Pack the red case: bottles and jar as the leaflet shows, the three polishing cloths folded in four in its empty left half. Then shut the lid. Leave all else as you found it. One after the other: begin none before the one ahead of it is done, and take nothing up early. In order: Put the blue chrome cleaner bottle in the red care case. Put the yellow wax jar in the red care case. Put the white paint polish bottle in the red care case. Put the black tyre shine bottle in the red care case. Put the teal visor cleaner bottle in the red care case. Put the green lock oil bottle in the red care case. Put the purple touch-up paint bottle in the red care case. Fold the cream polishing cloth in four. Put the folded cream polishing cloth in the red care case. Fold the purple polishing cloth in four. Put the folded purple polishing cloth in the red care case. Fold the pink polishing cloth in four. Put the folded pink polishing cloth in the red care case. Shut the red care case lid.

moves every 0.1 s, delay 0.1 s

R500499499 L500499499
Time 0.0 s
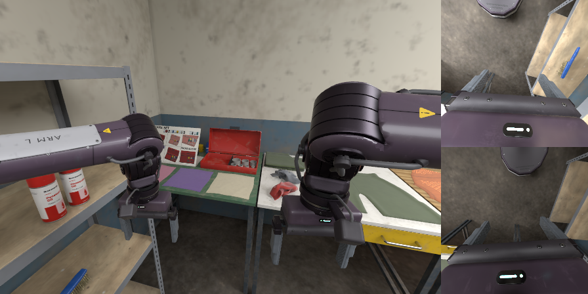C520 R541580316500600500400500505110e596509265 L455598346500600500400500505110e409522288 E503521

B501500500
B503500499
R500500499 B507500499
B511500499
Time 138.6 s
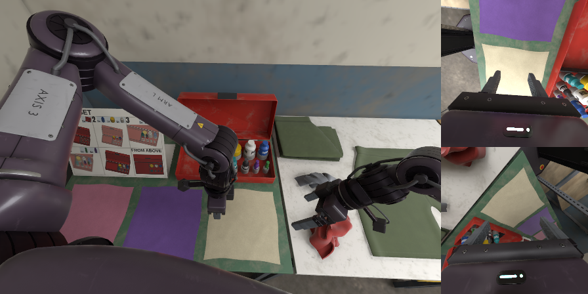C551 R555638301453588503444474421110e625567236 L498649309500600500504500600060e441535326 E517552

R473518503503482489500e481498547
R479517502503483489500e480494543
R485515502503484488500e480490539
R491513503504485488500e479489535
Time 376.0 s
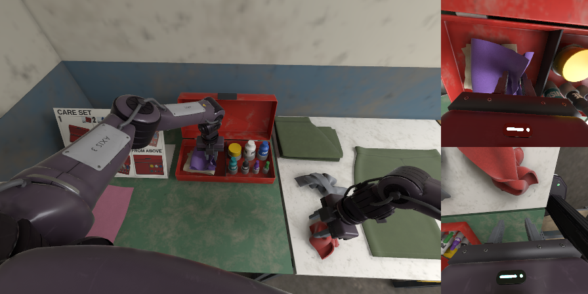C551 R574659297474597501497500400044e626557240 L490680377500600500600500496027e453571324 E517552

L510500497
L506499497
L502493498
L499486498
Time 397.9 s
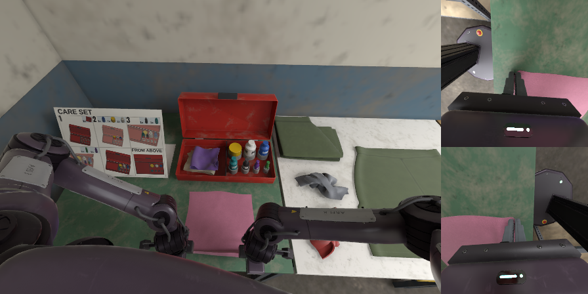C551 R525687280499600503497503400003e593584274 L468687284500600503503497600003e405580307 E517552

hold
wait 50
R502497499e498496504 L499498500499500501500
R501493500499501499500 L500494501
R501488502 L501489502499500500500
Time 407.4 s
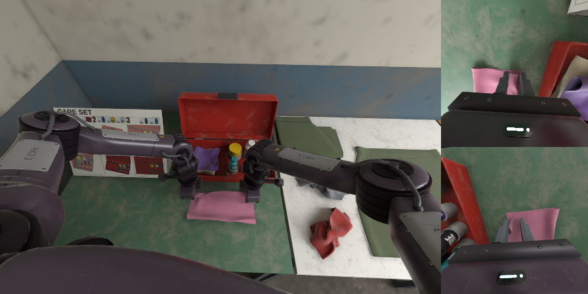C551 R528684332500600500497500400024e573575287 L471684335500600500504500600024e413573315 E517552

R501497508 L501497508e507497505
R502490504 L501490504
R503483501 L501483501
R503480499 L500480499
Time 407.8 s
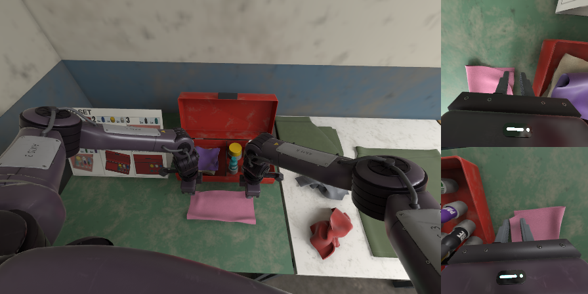C552 R529682335500600500497500400024e571574288 L472682339500600500504500600024e415571316 E517552

R503481498500500500504 L500481499500500500504
R507485496 L504486498500503500500
R512490492500500502503 L508492495500506500503
R520489488500500504500 L513494492500510501500
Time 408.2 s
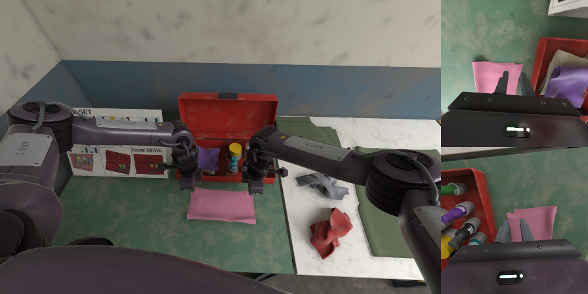C551 R531674335500600500497500400024e576570288 L473675339500600500507500600028e413568316 E517552

R525486484500500504504 L517492491500512501500
R527485482500500504500 L519490490500513500500
R526485481500500505503 L517491489500514500503
R525487481500500505500 L516492489500514500500
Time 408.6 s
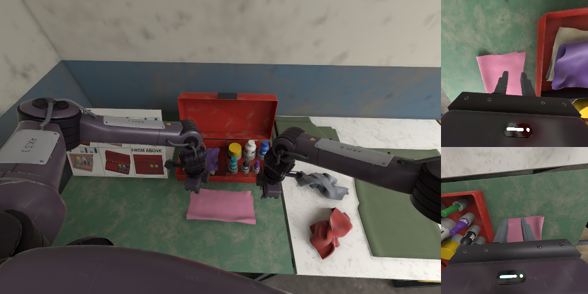C551 R541668328494600500497500400028e591567282 L479671336500600500525500597027e416567318 E517552

R526489481500500504506 L516493491500513500504
R527491480500500504500e528491479 L517494492500513500500
R527492480500500504500 L517496492500514500505e517497507
R527493480500500503500 L517498493500514500500
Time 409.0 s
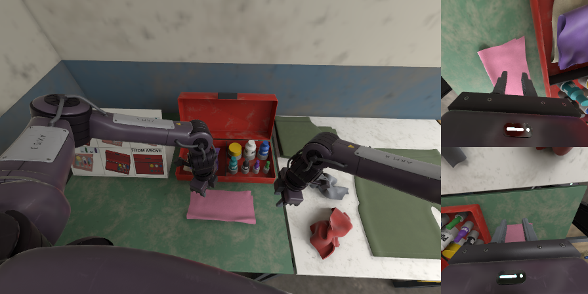C551 R553664320487599501497500400034e606563272 L487669332500600500545500589032e421566321 E517552

R527493479499500503504 L517498494500513500500
R527494479499500504500 L516499494500513500500
R527493479500500504503 L516499495500514500500
R526493479500500503500 L517500494500514500500
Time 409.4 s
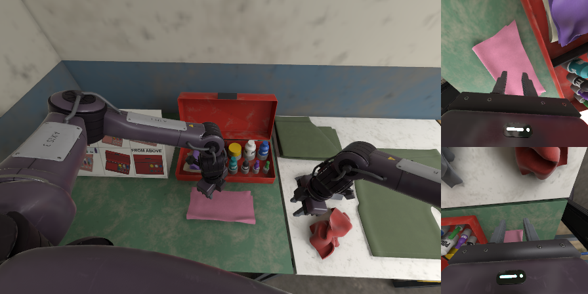C551 R565661312482598500497500400041e617560260 L494669330500600500563500578032e428566323 E517552

R526494479500500503500 L517499494500513499503
R526494479500500503500 L516499494500513499500
R526494480500500503503 L515499495500513500504
R520495484500500503500 L516500494500513500500
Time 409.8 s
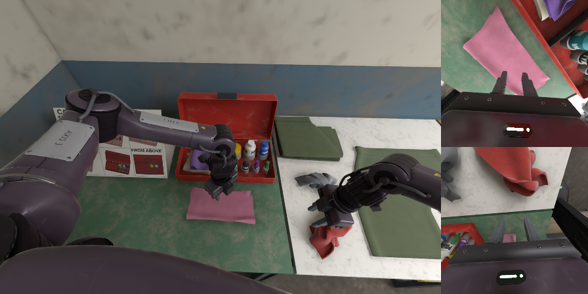C551 R576658303477597501497500400044e624558246 L502669328500600500578500563032e434566325 E517552

R514496488500500502500 L516500494501514500505
R506497493 L515500495501514500500
R501499498 L515499495500513500500
L516499495500513500500
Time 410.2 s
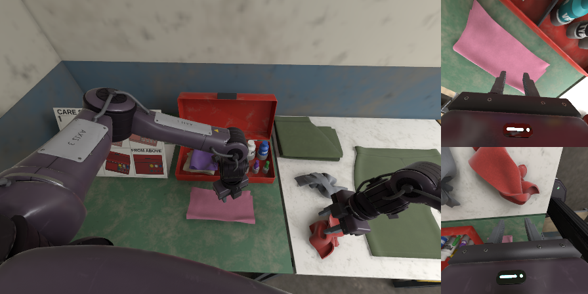C551 R582657299474597501497500400044e627557238 L509669326500600500589500546037e442567326 E517552

L516500496500514499500e520497501
L517502495500514499504
L517502495500513500500
L517503495500513500497
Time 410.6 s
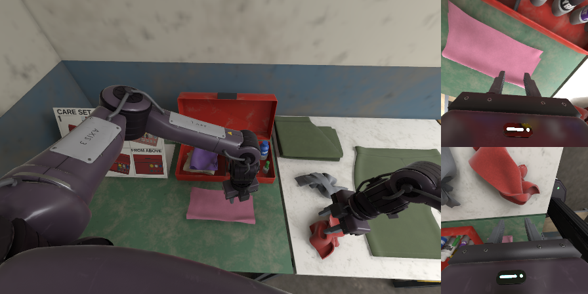C551 R582657299475597501497500400044e627557238 L517669324500600500597500526041e450566326 E517552

R499499499 L518504496500513500500
L518504496500513500500
L517504497500513500500
L514503497500511499500
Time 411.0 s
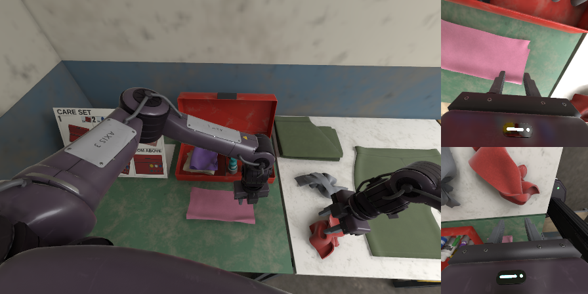C551 R582657299475597501497500400044e627556238 L524671322500600500600500509040e459566325 E517552

L510502497500508499500
L504501498
hold
hold
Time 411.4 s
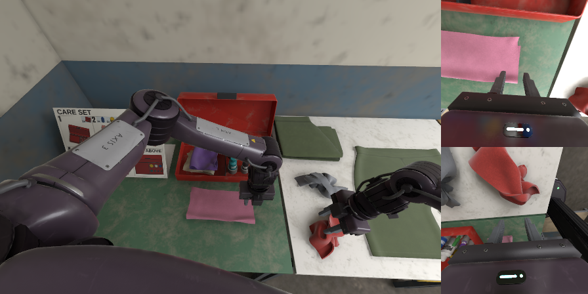C551 R582657299475597501497500400044e626556238 L529672322500600500600500496038e464567324 E517552

hold
hold
R498499499 L498499500
L497499500
hold
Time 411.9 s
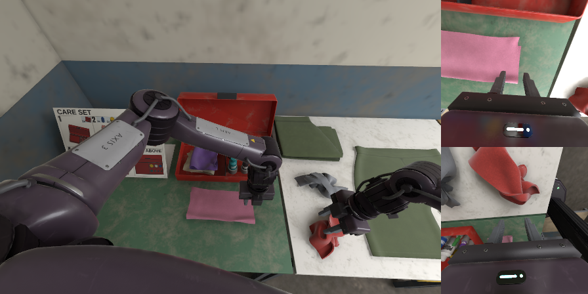C551 R582657299475597501497500400044e627557238 L529672322500600500600500496038e464567324 E517552

R498499500
hold
R499499499
L499503499
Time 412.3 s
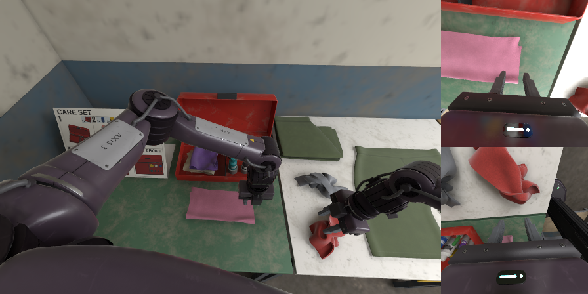C551 R581657299475597501497500400044e627557238 L528672322500600500600500496038e464567324 E517552

L499509500501500501500
L499516501501500502500
L499523502500500502500
L499524501500500502500
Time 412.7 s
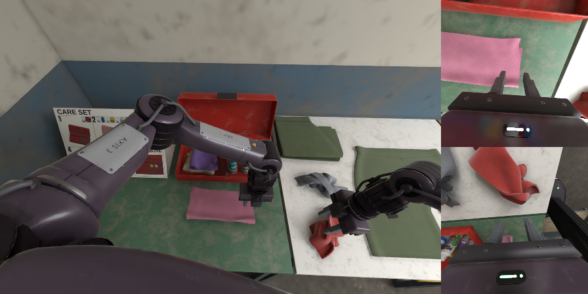C551 R581657299475597501497500400044e627557238 L529678322498600501600502496038e466569323 E517552

L498519501500500502500
L498512500
L499508500
L499506499
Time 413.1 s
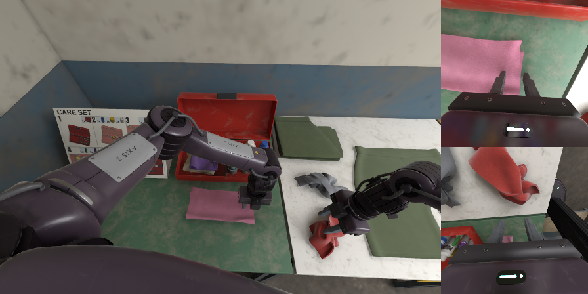C551 R581657299475597501497500400044e626557238 L528685323496600500600504496038e470574320 E517552

L499504499
L499503499
hold
hold
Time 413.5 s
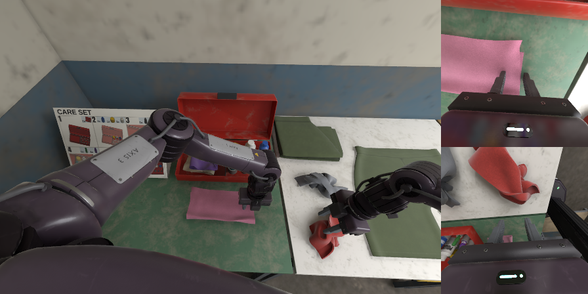C551 R581657299475597501497500400044e627557238 L529687323496600500600504496038e471575319 E517552

L498501499500500500491
hold
hold
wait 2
L499501499500500500497
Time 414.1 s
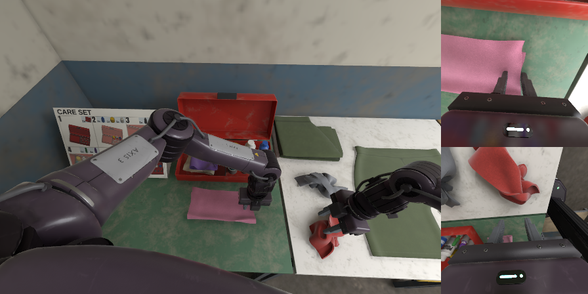C551 R581657299475597501497500400044e627557238 L528687323495600500600505496029e471575319 E517552

hold
hold
L499501499500500499493
hold
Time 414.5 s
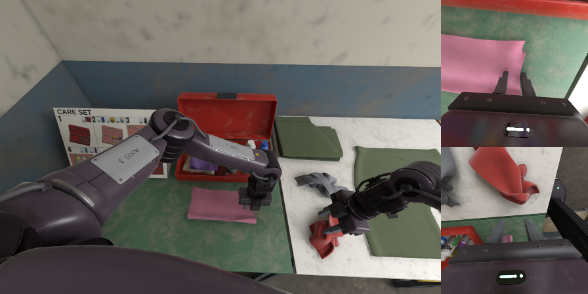C551 R581657299475597501497500400044e627557238 L528687323495600500600505496027e471575319 E517552

hold
hold
L498502500500500500490
hold
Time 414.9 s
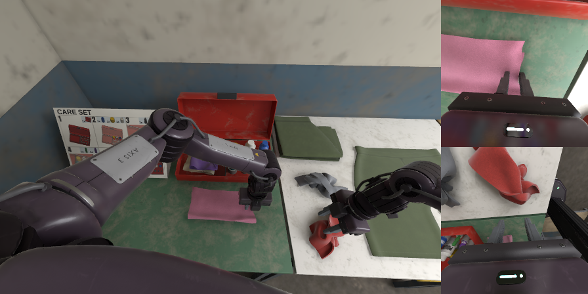C551 R581657299475597501497500400044e627557238 L529687323496600500600504496015e471575319 E517552

L497502500500500500497
hold
hold
L496502500500500501494
L496502500500500501494
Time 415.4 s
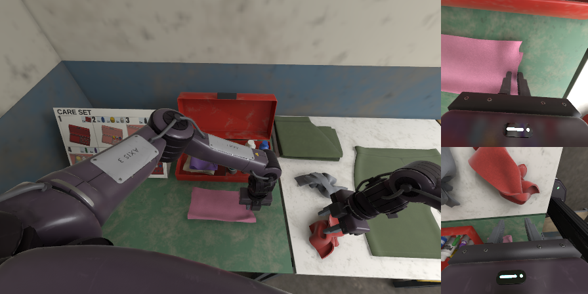C551 R581657299475597501497500400044e627557238 L529687323496600500600504496010e471575319 E517552

L497503500500500500495
L497503500500500500495
hold
hold
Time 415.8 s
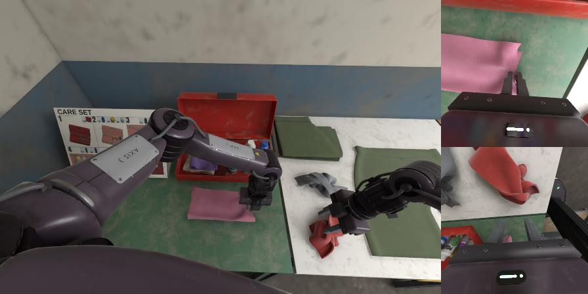C551 R581657299475597501497500400044e627557239 L529687323496600500600504496008e471575320 E517552

hold
L497500501501500499500
L496496502
L496492502500500498500
L496486501
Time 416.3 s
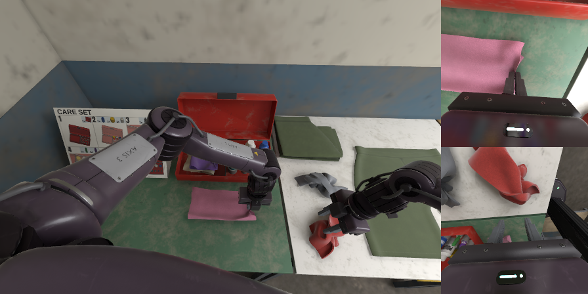C551 R581657299475597501497500400044e626557238 L528686323496600501600504496003e470574320 E517552

L495483500500500498500
L493483500e490487507
Re499498505 L491484500500500499500
L490485500500500499500
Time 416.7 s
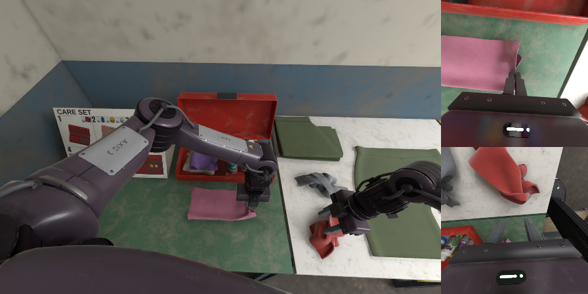C551 R581657299475597501497500400044e627556238 L526679324499600501600501496003e465570323 E517552

L489486501
L490488500
L492491499
L494493500
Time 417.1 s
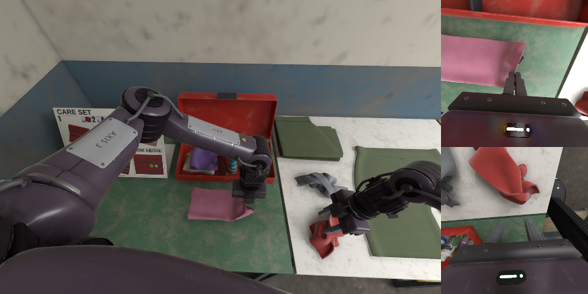C551 R582657299475597501497500400044e627556238 L523673324500600501600500496003e459566325 E517552

L496496499
hold
hold
hold
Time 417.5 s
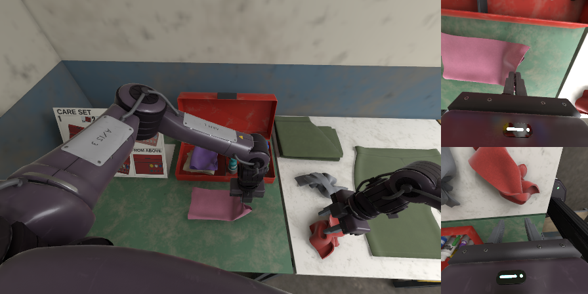C551 R582657299475597501497500400044e627556238 L521672324499600501600501496003e458564325 E517552

hold
L496496499499499499500
L491492500
L486488501
L482485500
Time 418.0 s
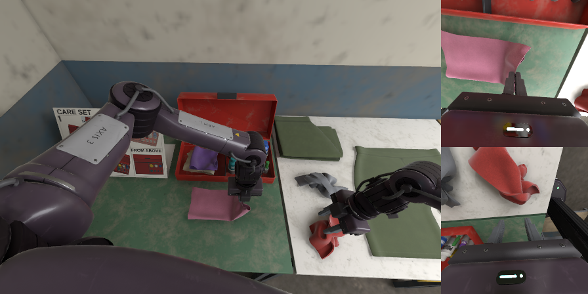C551 R581657299475597501497500400044e626556238 L519670324500600500600500497003e455564326 E517552

L478483501
L474483501
L471485501
L469488500
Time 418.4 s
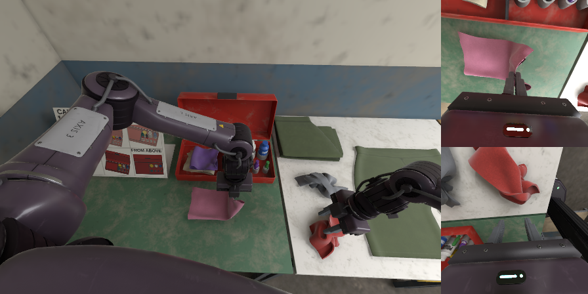C551 R582657299475597501497500400044e627556238 L509662325500600500600500497003e445559327 E517552

L467495501
L465503501
L464510502
L466516502e474503493
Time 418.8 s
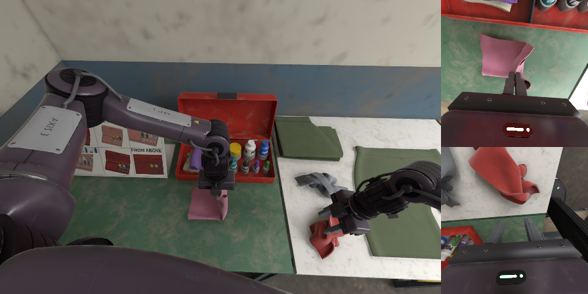C551 R582657299475597501497500400044e627556238 L497661325500600500600500497003e431556326 E517552

L469522501e482505494
L473525501e486506495
L478525501
L483524501
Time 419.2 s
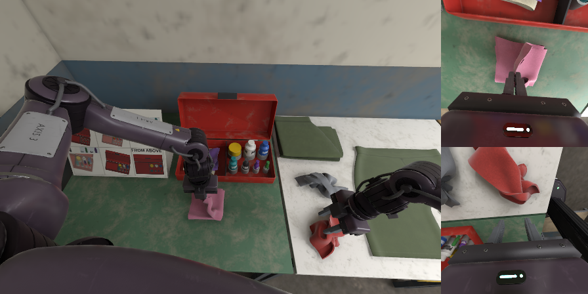C551 R582657299475597501497500400044e627556238 L482672327500600500600500497003e422558323 E517552

R499499499 L486522501
L489519500
L492514500
L494509499
